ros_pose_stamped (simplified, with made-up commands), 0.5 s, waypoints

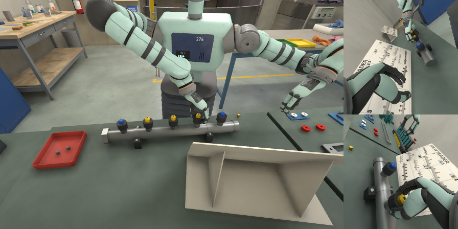R 384 66 109, 1 0 -100, 53 85 0, 34, tips 12 16 104, 22 61 105, 6 63 106. L 367 374 189, 0 0 -100, -64 77 0, 24, tips 12 -21 104, 20 -58 105, 6 -58 105. Base. Camera 860 45 528, -75 -13 -65, -18 98 0
right_pose: {position: {x: 0.3840, y: 0.0665, z: 0.1094}, orientation: {x: 0.277, y: 0.961, z: 0.000, w: 0.003}}
right_gripper: {position: 0.0336}
right_thumb: {thumb_x: 0.0116, thumb_y: 0.0160, thumb_z: 0.1043}
right_index: {index_x: 0.0215, index_y: 0.0615, index_z: 0.1053}
right_middle: {middle_x: 0.0057, middle_y: 0.0630, middle_z: 0.1055}
left_pose: {position: {x: 0.3674, y: 0.3743, z: 0.1892}, orientation: {x: -0.340, y: 0.940, z: -0.001, w: 0.001}}
left_gripper: {position: 0.0241}
left_thumb: {thumb_x: 0.0121, thumb_y: -0.0209, thumb_z: 0.1041}
left_index: {index_x: 0.0202, index_y: -0.0576, index_z: 0.1053}
left_middle: {middle_x: 0.0057, middle_y: -0.0576, middle_z: 0.1055}
base: {forward: 0.0000, left: 0.0000, turn_left: 0.000}

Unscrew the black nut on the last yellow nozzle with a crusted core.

right_pose: {position: {x: 0.3854, y: 0.0670, z: 0.1098}, orientation: {x: 0.669, y: 0.744, z: 0.000, w: 0.001}}
right_gripper: {position: 0.0482}
right_thumb: {thumb_x: 0.0121, thumb_y: 0.0092, thumb_z: 0.1043}
right_index: {index_x: 0.0205, index_y: 0.0697, index_z: 0.1054}
right_middle: {middle_x: 0.0055, middle_y: 0.0696, middle_z: 0.1055}
left_pose: {position: {x: 0.3675, y: 0.3744, z: 0.1891}, orientation: {x: -0.340, y: 0.940, z: -0.001, w: 0.001}}
left_gripper: {position: 0.0246}
left_thumb: {thumb_x: 0.0118, thumb_y: -0.0209, thumb_z: 0.1045}
left_index: {index_x: 0.0200, index_y: -0.0584, index_z: 0.1053}
left_middle: {middle_x: 0.0058, middle_y: -0.0578, middle_z: 0.1055}
